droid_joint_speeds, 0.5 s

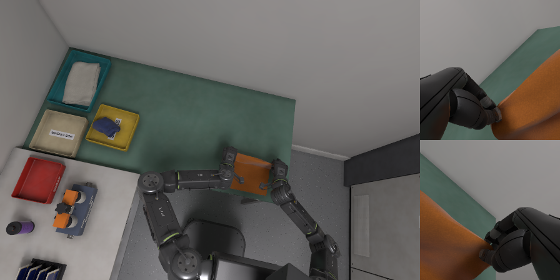R joints 27 32 -50 117 -6 -76 59, 533 -112 119, 35 -1 -94, 94 -3 35, 1, tips 13 35 103, 17 49 105, 3 48 104, -10 44 103, -23 46 92. L joints 60 42 -88 115 5 -69 85, 543 97 119, 35 -4 -94, -93 7 -35, 0, tips 12 -33 105, 15 -36 103, 4 -43 106, -10 -38 102, -23 -40 92. Torso joints 761. Base. Camera 217 255 1213, 32 -4 -95, 21 -97 11

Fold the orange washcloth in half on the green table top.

[-0.25, 0.11, -0.11, 0.23, -0.49, 0.09, 0.23, 1.00, 0.000, 0.000, 0.000, 0.000, 0.000, 0.000, 0.000, 0.000, 0.000, 0.000, 0.000, 0.000, 0.000, 0.000, 0.000, -0.21, 0.13, -0.08, 0.26, -0.56, -0.10, 0.21, 1.00, 0.000, 0.000, 0.000, 0.000, 0.000, 0.000, 0.000, 0.000, 0.000, 0.000, 0.000, 0.000, 0.000, 0.000, 0.000, -0.002, 0.000, 0.000, 0.000]
